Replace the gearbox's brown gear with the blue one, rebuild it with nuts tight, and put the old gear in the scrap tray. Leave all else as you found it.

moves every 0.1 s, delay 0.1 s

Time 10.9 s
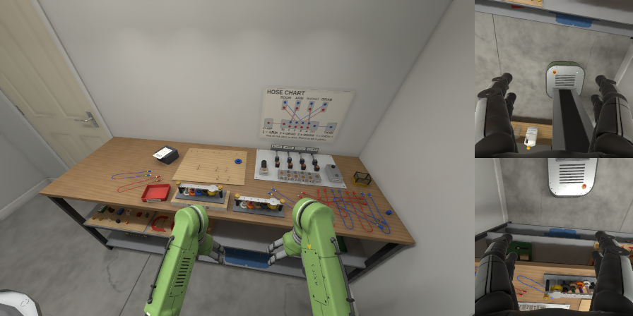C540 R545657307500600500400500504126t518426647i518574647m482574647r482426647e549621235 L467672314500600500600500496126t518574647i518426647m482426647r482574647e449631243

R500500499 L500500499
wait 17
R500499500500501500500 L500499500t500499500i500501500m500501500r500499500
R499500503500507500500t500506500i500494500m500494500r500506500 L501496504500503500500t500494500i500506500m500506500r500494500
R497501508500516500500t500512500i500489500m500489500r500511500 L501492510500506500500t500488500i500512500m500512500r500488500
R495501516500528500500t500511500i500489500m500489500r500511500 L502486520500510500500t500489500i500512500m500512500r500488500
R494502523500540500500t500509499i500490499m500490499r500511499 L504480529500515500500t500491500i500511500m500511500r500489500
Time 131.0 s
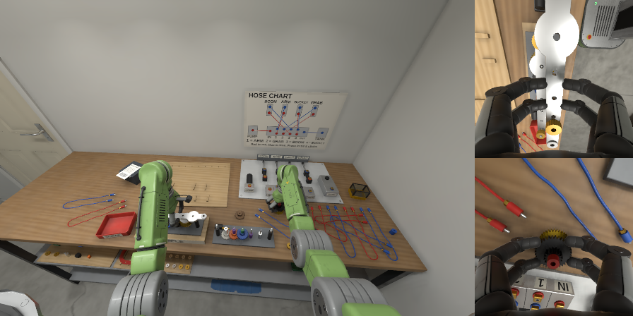C540 R554691378500600500402500481033t518475630i518523630m482527630r482471630e551626301 L435656345500600500497500400017t518518629i518484630m482484630r482517630e446620273

R499472498 Li494521488m494521488r494479488
R494470493500495500500t500504499i500493497m500490497r500511496 Li494521488m494521488r494479488
R487473486500487500500t500505498i500491496m500488496r500512495 Li494521488m494521488r494479488
R478481477500479500500t500506498i500490496m500487496r500514495 Li494521488m494521488r494479488
R471488470500472499500m500487495 Li494521488m494521488r494479488
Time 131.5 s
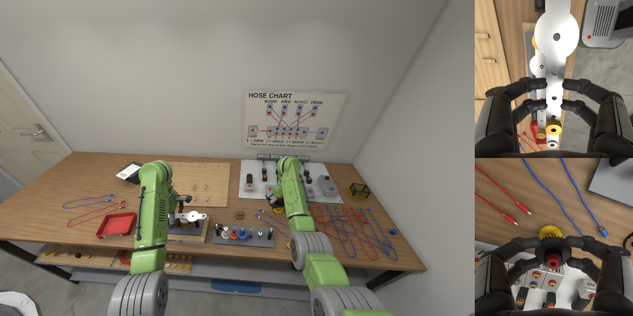C540 R551678376500600501404500472032t518475630i518523630m482527630r482471630e549626299 L435656345500600500497500400017t518518629i518484630m482484630r482517630e445620273

R466492466499467499500 Li494521488m494521488r494479488
R464493465498465500500i500490495 Li494521488m494521488r494479488
R463493464499464500500 Li494521488m494521488r494479488
R463493464499464500500 Li494521488m494521488r494479488
R464494465499465500500 Li494521488m494521488r494479488
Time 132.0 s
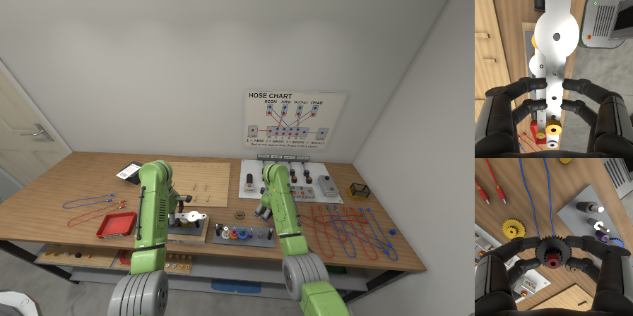C540 R533673359500600501436501423032t518475630i518523630m482527630r482471630e543631284 L435656345500600500497500400017t518518629i518484630m482484630r482517630e446620273

R466494467499467500500 Li494521488m494521488r494479488
R472498471499472500500 Li494521488m494521488r494479488
R478504477498477500500 Li494521488m494521488r494479488
R486509486499485500500 Li494521488m494521488r494479488
R494510493 Li494521488m494521488r494479488
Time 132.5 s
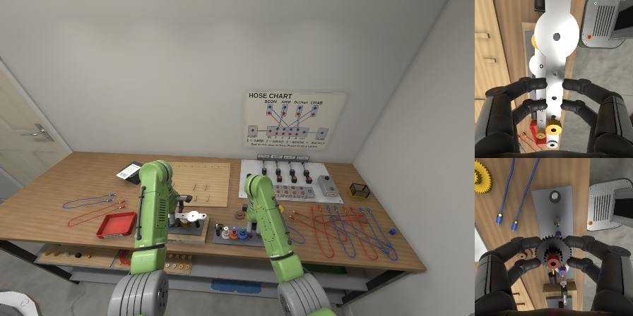C540 R516672343501600501488501401032t518475630i518523630m482527630r482471630e538632273 L435656345500600500497500400017t518518629i518484630m482484630r482517630e446620273

R499507497499499501500t500504498i500493497m500489496r500511496 Li494521488m494521488r494479488
Rt500503499i500494498m500491497r500510497 Li494521488m494521488r494479488
Re501494498 Li494521488m494521488r494479488
Li494521488m494521488r494479488
Ri500494497r500510496 Li494521488m494521488r494479488
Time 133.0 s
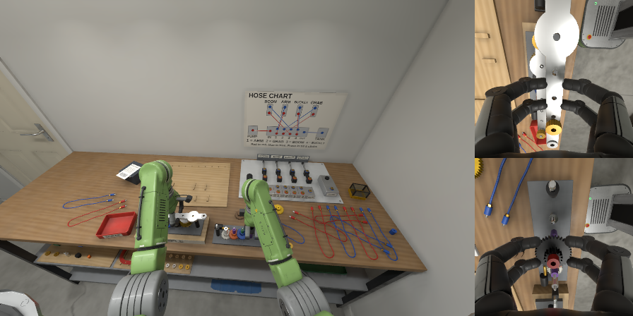C540 R514675342500600500493500400032t518475630i518523630m482527630r482471630e538633271 L435657345500600500497500400017t518518629i518484630m482484630r482517630e446620273

R501500499 Li494521488m494521488r494479488
R501502499 Li494521488m494521488r494479488
R502504498 Li494521488m494521488r494479488
R502505498 Li494521488m494521488r494479488
R501505499 Li494521488m494521488r494479488
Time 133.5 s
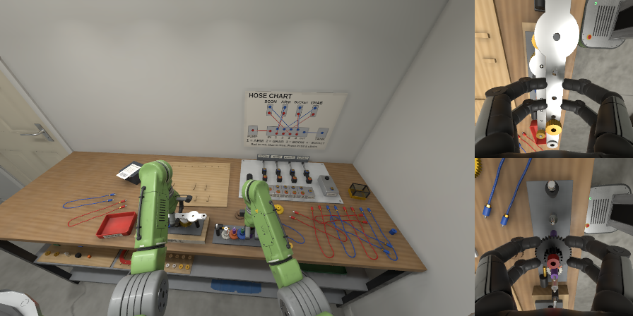C540 R515676342500600500493500400032t518475630i518523630m482527630r482471630e538633271 L435657345500600500497500400017t518518629i518484630m482484630r482517630e446620273

R501503499m500490497 Li494521488m494521488r494479488
Rt500504499i500492497m500489496r500512496 Li494521488m494521488r494479488
Rt500505498i500491496m500487495r500513495 Li494521488m494520488r494479488
Ri500490496r500514495 Li494521488m494520488r494479488
Li494521488m494521488r494479488
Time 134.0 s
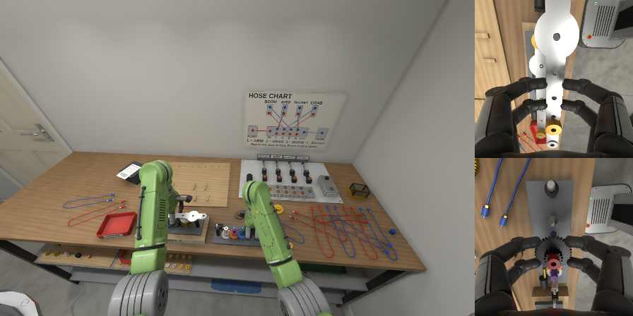C540 R515677342500600500493500400032t518475630i518523630m482527630r482472629e538634271 L435656345500600500497500400017t518518629i518484630m482484630r482517630e446621274

Li494521488m494521488r494479488
R501500499 Li494521488m494521488r494479488
R500500499 Li494521488m494520488r494479488
Ri500491496m500488496r500513496 Li494521488m494520488r494479488
R500500498t500503499i500494498m500491498r500510498 Li494521488m494521488r494479488
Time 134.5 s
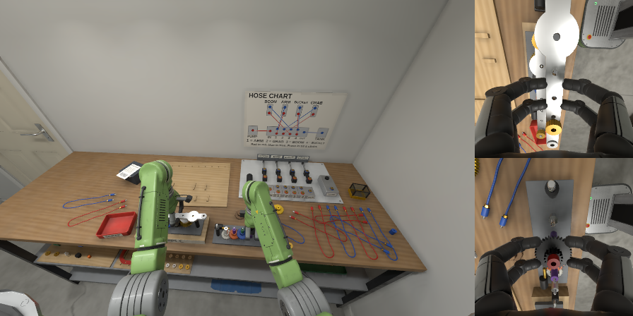C540 R515677342500600500493500400032t518475630i518523630m482527630r482472629e538634271 L435656345500600500497500400017t518518629i518484630m482484630r482517630e446620273

R500500497t500504498i500492497m500490497r500511497 Li494521488m494521488r494479488
Rt500505498i500491496m500488496r500513496 Li494521488m494521488r494479488
R501500498i500490496 Li494521488m494520488r494479488
R502500498m500487496 Li494521488m494520488r494479488
R503500499 Li494521488m494520488r494479488
R502500500 Li494521488m494521488r494479488
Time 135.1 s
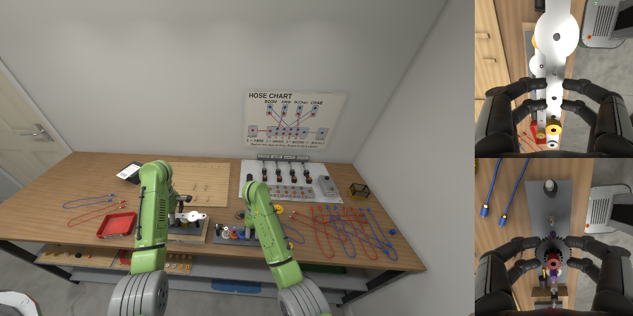C540 R515677341500600500493500400032t518475630i518523630m482527630r482472630e538634271 L435656345500600500497500400017t518518629i518484630m482484630r482517630e446620273

R501500501 Li494521488m494521488r494479488
Li494521488m494520488r494479488
R500500500i500491496m500488496 Li494521488m494520488r494479488
Rt500503498i500494497m500491497r500510497 Li494521488m494520488r494479488
R500500498t500504498i500493497m500490497r500511497 Li494521488m494521488r494479488
